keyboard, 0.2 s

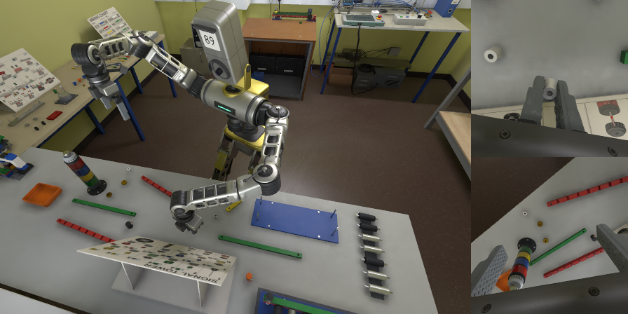R -464 481 680, 0 100 0, 79 0 -61, 110. L -202 830 367, 0 100 0, 84 0 -54, 15. Base. Camera 1665, -3 74 67, 100 4 0

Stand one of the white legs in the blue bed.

L> d28 r30 s1 q3 x14
